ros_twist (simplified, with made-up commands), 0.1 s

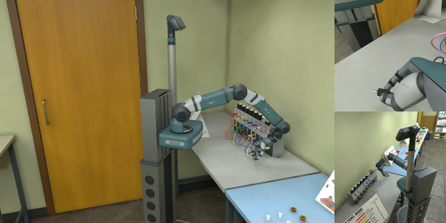R 476 147 63, -13 -69 -71, -85 45 -28, 1, tips 16 35 123, 17 56 124, 7 45 62. Base. Camera 574 -1373 812, -38 87 -30, 92 39 -3

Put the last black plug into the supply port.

twist: {linear: {x: -0.014, y: 0.015, z: 0.074}, angular: {x: -0.55, y: -0.60, z: -0.87}}
gripper: {position: 0.000}
thumb: {thumb_x: 0.009, thumb_y: 0.037, thumb_z: -0.029}
index: {index_x: 0.017, index_y: -0.033, index_z: -0.021}
middle: {middle_x: 0.000, middle_y: 0.000, middle_z: 0.000}
cmd_vel: {linear: {x: 0.000, y: 0.000}, angular: {z: 0.00}}
